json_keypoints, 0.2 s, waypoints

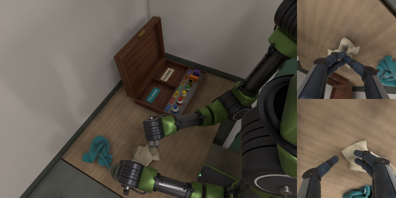R 417 53 78, 0 0 -100, -46 89 0, 37, tips 0 -28 145, 12 26 146, -12 27 147. L 429 222 82, 0 -46 -89, 87 44 -23, 0, tips 0 3 144, 12 -9 146, -12 -10 145. Base. Camera 190 446 983, 33 -52 -79, -87 -50 -3
{"right": {"points": [417.2, 52.8, 197.7, 430.6, 27.4, 77.7, 404.3, 78.2, 77.7], "thumb": [0.0, -27.8, 145.3], "index": [11.5, 26.1, 146.1], "middle": [-11.5, 26.9, 146.6]}, "left": {"points": [429.6, 278.1, 188.3, 438.1, 226.9, 79.7, 420.8, 218.0, 84.3], "thumb": [0.0, 2.5, 144.5], "index": [11.5, -9.1, 146.5], "middle": [-11.5, -9.9, 145.2]}, "base": [0.0, 0.0, 0.000]}

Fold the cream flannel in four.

{"right": {"points": [417.9, 58.2, 190.8, 429.9, 31.8, 70.8, 406.1, 84.4, 70.7], "thumb": [0.0, -28.1, 145.4], "index": [11.5, 26.4, 146.2], "middle": [-11.5, 27.3, 147.1]}, "left": {"points": [429.0, 284.1, 182.3, 438.1, 229.1, 75.6, 420.9, 220.2, 80.5], "thumb": [0.0, -2.2, 142.0], "index": [11.5, -3.4, 144.3], "middle": [-11.5, -8.1, 144.8]}, "base": [0.1, 0.0, 0.000]}
